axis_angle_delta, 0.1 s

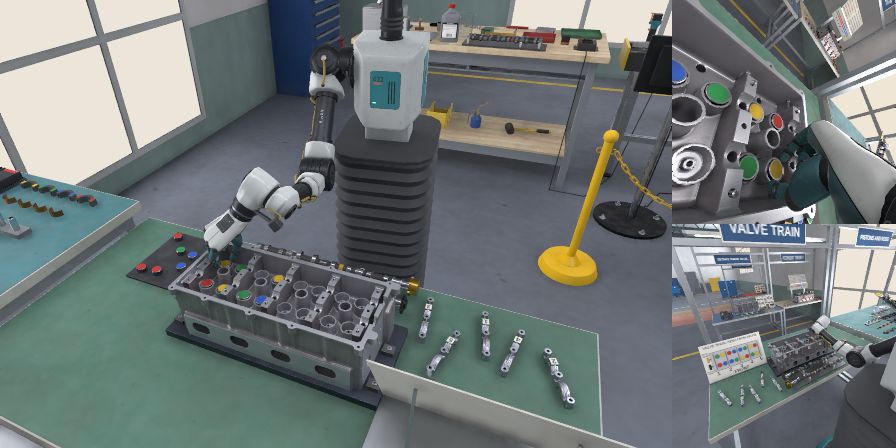R 575 -310 131, -16 -24 -96, 82 -57 0, 17, tips 16 24 124, 16 67 126, 6 45 63, -10 43 56, -22 42 51. Base. Camera 1360 218 853, -79 -23 -57, -27 96 -3

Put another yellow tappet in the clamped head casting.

position: 0.0 -0.1 1.4; gripper: 2.0; thumb: 0.0 -0.1 0.0; index: 0.0 0.2 0.0; middle: 0.0 0.0 0.0; ring: 0.0 0.0 0.0; little: 0.0 0.0 0.0
base: 0.0 0.0 0.0
